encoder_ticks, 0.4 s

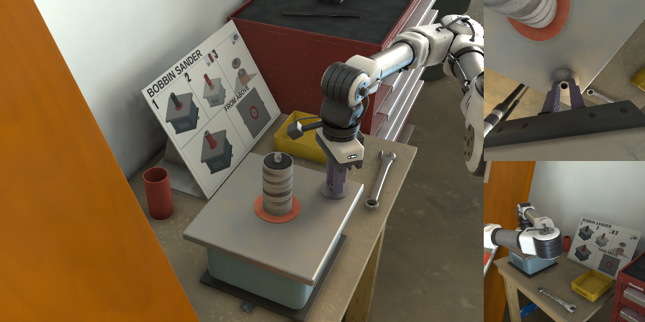R joints 72 90 -80 147 -81 95 -150, 510 8 169, 0 0 -100, 71 -70 0, 18. Torso joints 605. Base. Camera 250 823 877, 40 -69 -61, -88 -48 -3
2862,3077,1140,3716,1126,3129,342,18,605,0,0,2048

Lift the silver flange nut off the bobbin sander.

2862,3076,1134,3717,1120,3128,343,39,605,0,0,2048
